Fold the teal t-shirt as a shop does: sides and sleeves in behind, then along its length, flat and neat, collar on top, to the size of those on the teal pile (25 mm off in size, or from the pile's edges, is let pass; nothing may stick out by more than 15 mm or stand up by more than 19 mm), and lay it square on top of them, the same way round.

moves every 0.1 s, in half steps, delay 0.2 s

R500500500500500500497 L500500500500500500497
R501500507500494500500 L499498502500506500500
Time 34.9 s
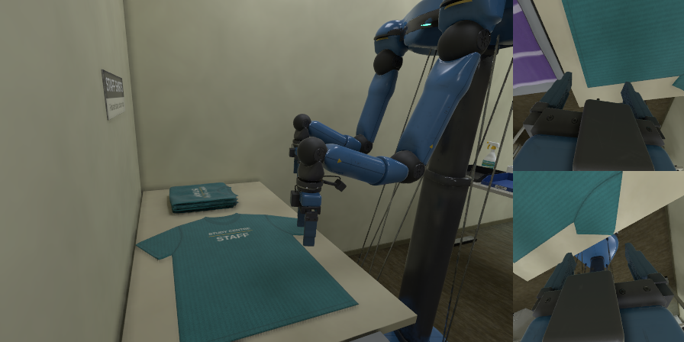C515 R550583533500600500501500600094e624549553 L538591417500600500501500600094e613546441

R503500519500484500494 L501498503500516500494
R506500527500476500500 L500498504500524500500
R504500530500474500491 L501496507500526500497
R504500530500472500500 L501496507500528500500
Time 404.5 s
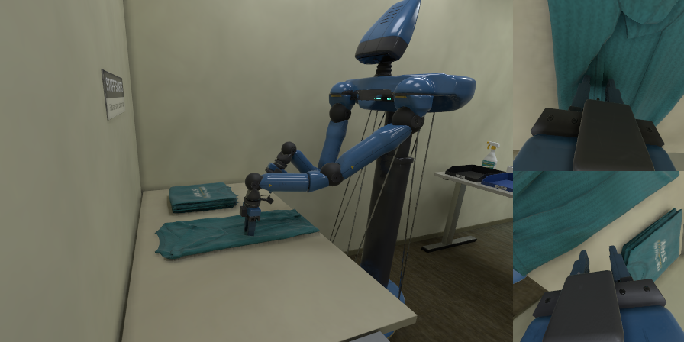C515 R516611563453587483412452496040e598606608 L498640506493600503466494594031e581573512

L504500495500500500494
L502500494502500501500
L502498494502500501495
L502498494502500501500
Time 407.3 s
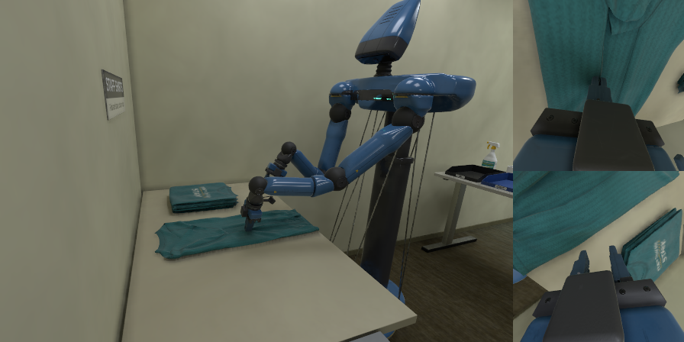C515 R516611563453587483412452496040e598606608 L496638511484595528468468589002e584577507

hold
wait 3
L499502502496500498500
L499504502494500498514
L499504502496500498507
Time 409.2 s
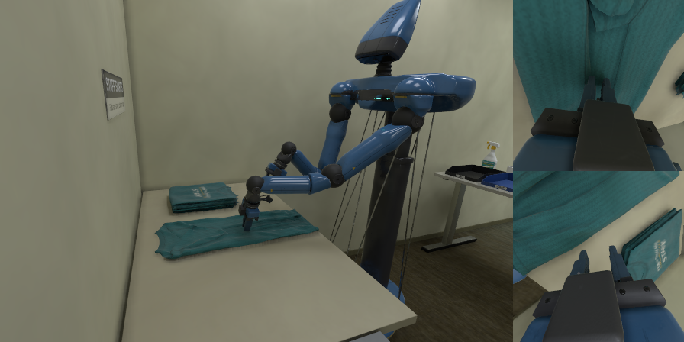C515 R516611563453587484412452496040e598606608 L494639517484595527468469590014e582574510

L515446487500502500506
L519456486494508504500
L520472489491514507500
L521480492488520508500
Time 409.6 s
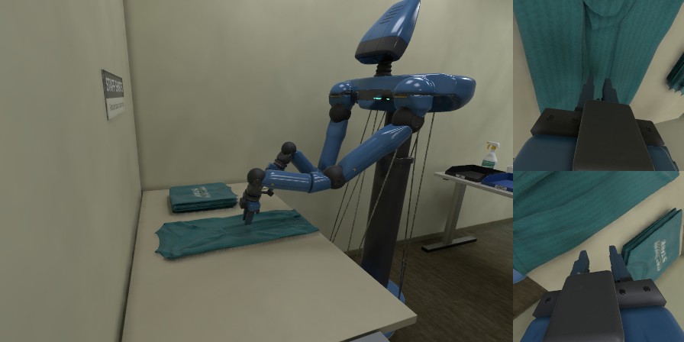C515 R516611563453587483412452496040e598606608 L495630516484595527469469590020e584576510

L522480490485522509503
L523478492485522509500
L523480492485522509500
L524480491483522510500
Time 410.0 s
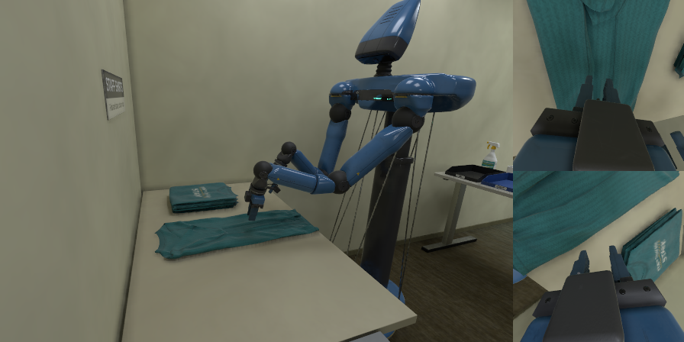C515 R516611563453587483412452496040e598606608 L500624513481596520483477596023e589582511

L524480491483524510505
L524482491483526510500
L526484491483526510500
L525484493482526512500
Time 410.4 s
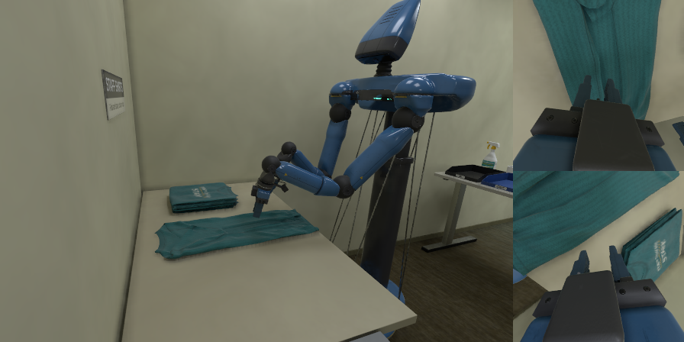C515 R516611563453587483412452496040e598606608 L505619511477596512502488599028e595587513

L527486494482526512504
R501498498499498502500 L528490495482526507500
R502498496501498503504 L528490495481528505500
R502500494504496502500 L528490495479528504500
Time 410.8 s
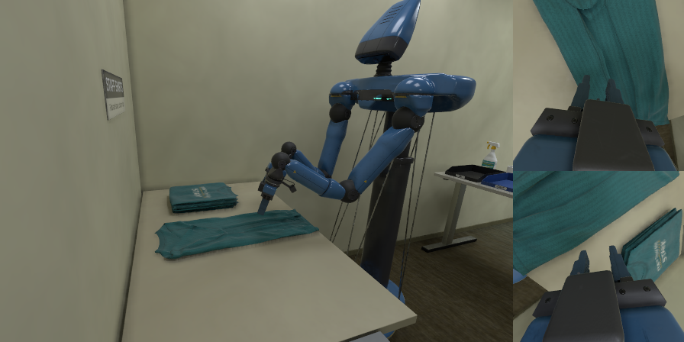C515 R516611563453587483412452496040e598606608 L511616510469595504523503597032e601593514

R504500491504494502500 L528492495479528504504
R504500491504494502500 L528494497481528505500
R504500491503492503500 L527494499481528505500
R505500489503492503500 L527494499481526505500
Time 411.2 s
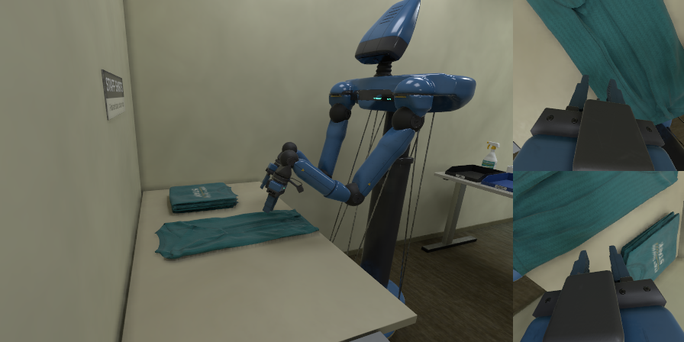C515 R516611561452586483413451492042e599606608 L517614509466594496543519588036e608596516

R505500489503492503500 L525494498481526505504
R504500486503492503500 L524492500481526505500
R506500487504492502500 L524492500481526505500
R505498489506492502500 L522496499481524505500
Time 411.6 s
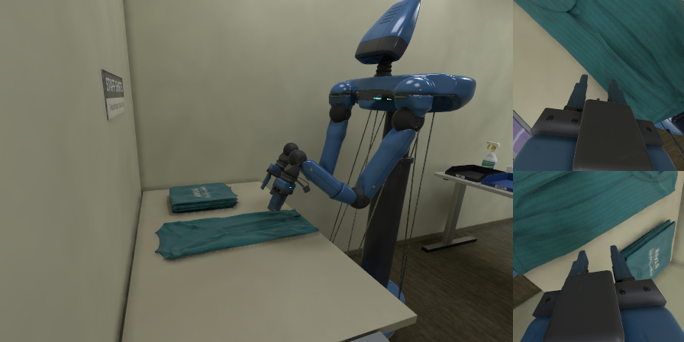C515 R517611559451586483415449486044e599606608 L523613508461591490559534573040e615600517

R504498491505492504500 L522496501483522504503
R504500491503494503500 L522496501483522504500
R506500492502494501500 L522498501485522504500
R503500493502496501500 L521498502486520503500
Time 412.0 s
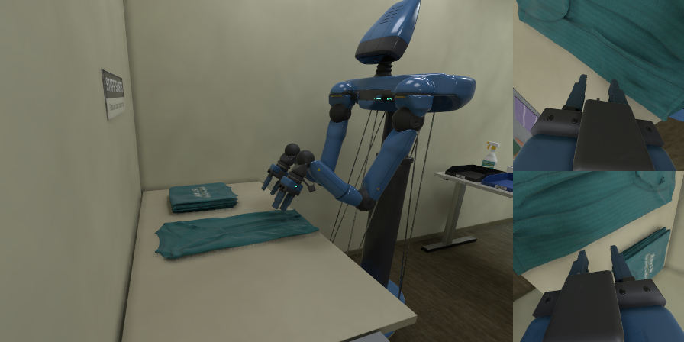C515 R518611556450585483417448479044e600606607 L528611508455588485570545555043e622603518

R502500494502496501500 L516498503488518503500
R501500498502498501500 L510498502493510501500
L504498502497502501504
L500500500
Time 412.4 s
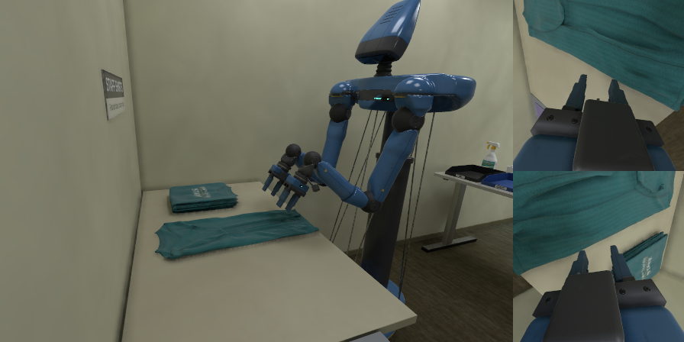C515 R519611555450585482419447475044e600606607 L533611508450585482576553538043e628605519

hold
hold
hold
L500498500500500500497
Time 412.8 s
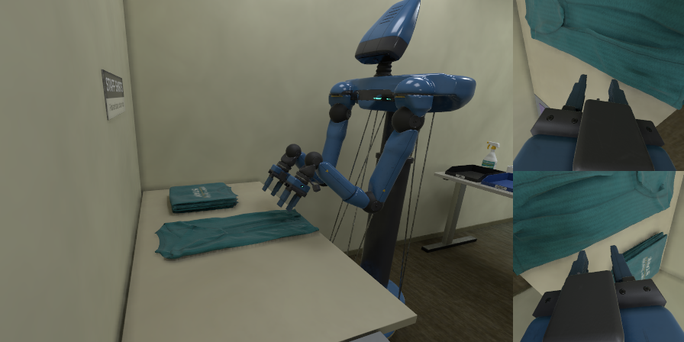C515 R519611555450585483419447475044e600606607 L533611508450584482576553537045e629605519

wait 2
L500500500
hold
B496500500
B484500500
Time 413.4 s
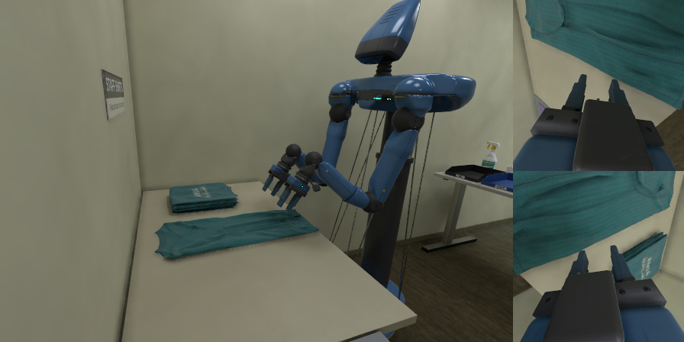C515 R519611555450585482419447475044e600606607 L533611508450584482576553537044e629605519

B469499500
B457498501
B450498501
R507494503 B448499500
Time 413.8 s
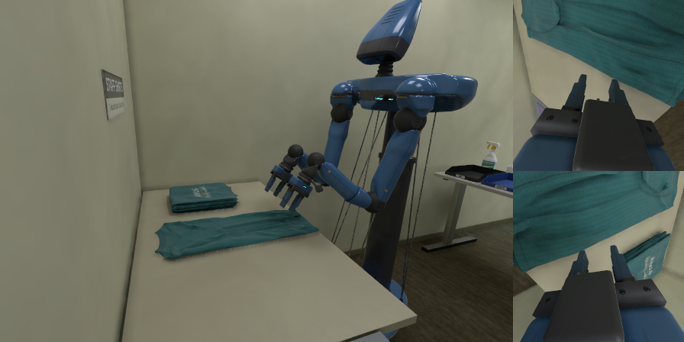C515 R524612557451585483418448475044e606606609 L538612510450585482577553537044e636605521

B454499500
B466499501
B481499501
hold
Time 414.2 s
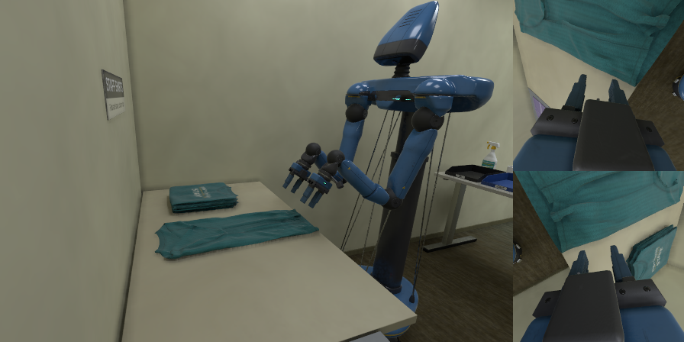C515 R547610566450585482419447475044e627606617 L561610519449584482576554537044e656605529

hold
hold
hold
hold
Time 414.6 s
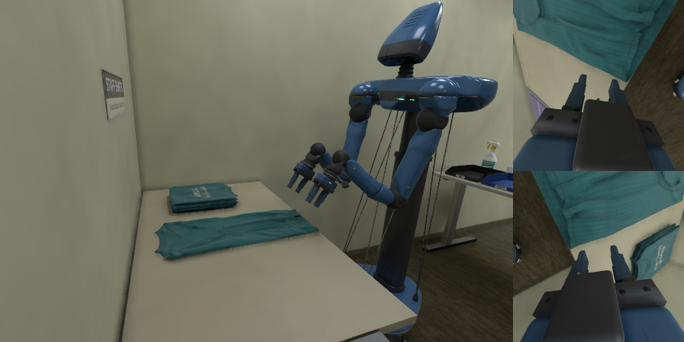C515 R550611567450585482419447475044e631606619 L565611520450584482576553537044e661605531

hold
hold
hold
R501510498502500494500 L501510503502502494500
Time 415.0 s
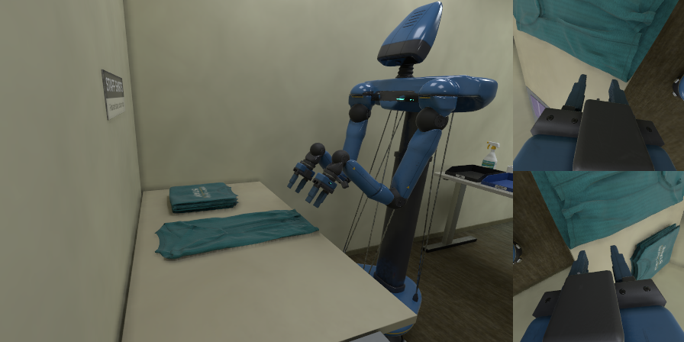C515 R551611567450585482419447475044e631606619 L565610520449584482576554537044e661605531

R506518496505500489500 L506518507503502488500
R509520495506498487500 L509520508504502486500
R511522496505498485500 L509522510505504485500
R511526496505498485500 L508526508505504483500
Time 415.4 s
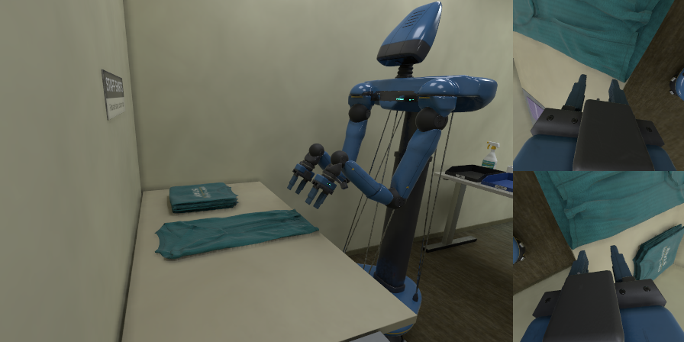C515 R551613566454587484417451474044e630606618 L565613521453587483579550537044e660605531

R509528495507498483500 L508528508505504483500
R509526493507500483500 L509528508505504483500
R511526494505500483500 L509528510505504483500
R513528495505498483500 L508528512505502483500
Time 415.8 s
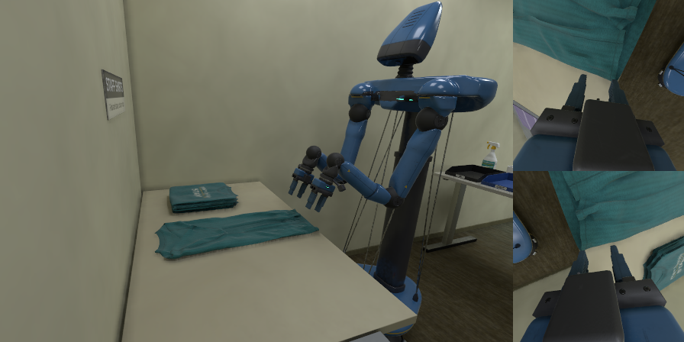C515 R553619565465593487412462470044e628605616 L567619523464593488585538536044e657604531

R511526496507498483500 L508528512503502482500
R511526496507498483500 L508526512505504483500
R511524496506500485500 L509524510505504485500
R508520497504500486500 L508522508504504486500
